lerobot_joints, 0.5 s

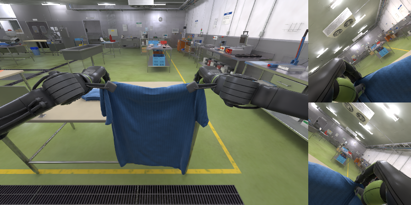R joints 111 53 -92 118 -147 68 -102, 580 -188 1158, 66 0 -75, 75 0 66, 0, tips 16 46 121, 23 59 126, 4 58 125, -13 52 122, -28 54 110. L joints 88 52 -65 118 31 -74 63, 580 202 1158, 66 0 -75, -75 0 -66, 0, tips 17 -46 121, 19 -62 126, 5 -57 125, -12 -53 122, -28 -56 109. Torso joints 364. Base. Head 0 31. Camera 113 0 1356, 85 0 -52, 0 -100 0
{"right_j1.pos": 110.7, "right_j2.pos": 53.0, "right_j3.pos": -92.2, "right_j4.pos": 118.0, "right_j5.pos": -147.1, "right_j6.pos": 67.7, "right_j7.pos": -102.2, "right_grip.pos": 0, "right_thumb_x.pos": 16.4, "right_thumb_y.pos": 46.1, "right_thumb_z.pos": 121.4, "right_index_x.pos": 22.7, "right_index_y.pos": 58.9, "right_index_z.pos": 126.1, "right_middle_x.pos": 3.9, "right_middle_y.pos": 57.6, "right_middle_z.pos": 125.0, "right_ring_x.pos": -12.5, "right_ring_y.pos": 51.8, "right_ring_z.pos": 121.7, "right_little_x.pos": -28.0, "right_little_y.pos": 53.8, "right_little_z.pos": 109.5, "left_j1.pos": 88.3, "left_j2.pos": 52.3, "left_j3.pos": -64.5, "left_j4.pos": 117.8, "left_j5.pos": 30.7, "left_j6.pos": -74.0, "left_j7.pos": 62.9, "left_grip.pos": 0, "left_thumb_x.pos": 17.3, "left_thumb_y.pos": -46.4, "left_thumb_z.pos": 121.3, "left_index_x.pos": 19.5, "left_index_y.pos": -62.2, "left_index_z.pos": 125.8, "left_middle_x.pos": 4.7, "left_middle_y.pos": -57.3, "left_middle_z.pos": 124.8, "left_ring_x.pos": -12.3, "left_ring_y.pos": -53.5, "left_ring_z.pos": 121.7, "left_little_x.pos": -28.0, "left_little_y.pos": -55.7, "left_little_z.pos": 109.4, "t1.pos": 364.2, "forward.pos": 0.0, "left.pos": 0.0, "turn_left.pos": 0.0, "pan.pos": -0.1, "tilt.pos": 31.4}

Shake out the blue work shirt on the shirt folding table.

{"right_j1.pos": 102.3, "right_j2.pos": 53.5, "right_j3.pos": -97.0, "right_j4.pos": 118.2, "right_j5.pos": -156.9, "right_j6.pos": 64.9, "right_j7.pos": -95.8, "right_grip.pos": 0, "right_thumb_x.pos": 18.6, "right_thumb_y.pos": 69.1, "right_thumb_z.pos": 108.9, "right_index_x.pos": 20.0, "right_index_y.pos": 40.1, "right_index_z.pos": 118.4, "right_middle_x.pos": 4.1, "right_middle_y.pos": 50.2, "right_middle_z.pos": 121.7, "right_ring_x.pos": -12.5, "right_ring_y.pos": 52.3, "right_ring_z.pos": 121.8, "right_little_x.pos": -27.9, "right_little_y.pos": 54.3, "right_little_z.pos": 109.5, "left_j1.pos": 79.4, "left_j2.pos": 52.6, "left_j3.pos": -68.9, "left_j4.pos": 117.7, "left_j5.pos": 22.1, "left_j6.pos": -69.3, "left_j7.pos": 68.1, "left_grip.pos": 0, "left_thumb_x.pos": 18.9, "left_thumb_y.pos": -67.9, "left_thumb_z.pos": 110.1, "left_index_x.pos": 19.6, "left_index_y.pos": -42.7, "left_index_z.pos": 118.2, "left_middle_x.pos": 4.4, "left_middle_y.pos": -51.1, "left_middle_z.pos": 122.0, "left_ring_x.pos": -12.3, "left_ring_y.pos": -54.3, "left_ring_z.pos": 121.7, "left_little_x.pos": -28.0, "left_little_y.pos": -55.7, "left_little_z.pos": 109.4, "t1.pos": 363.0, "forward.pos": -0.2, "left.pos": 0.0, "turn_left.pos": 0.0, "pan.pos": -0.1, "tilt.pos": 31.4}
